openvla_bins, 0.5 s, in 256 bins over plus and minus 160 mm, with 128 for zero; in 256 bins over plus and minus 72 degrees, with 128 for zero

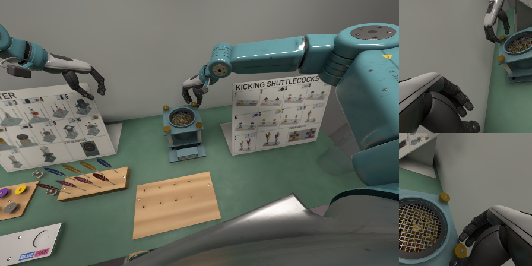R -27 -129 566, 1 60 80, -78 -49 38, 31, tips 15 24 125, 21 70 125, 4 70 125. L -358 -135 457, 0 60 80, -57 66 -50, 19, tips 15 -30 125, 21 -64 126, 4 -64 125. Base. Head -19 53. Camera 534, 0 -60 -80

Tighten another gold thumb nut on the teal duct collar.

129 128 129 127 90 78 81 128 128 128 128 128 128 128 128 128 128 128 128 128 128 128 52 128 128 128 128 128 128 128 128 128 128 128 128 128 128
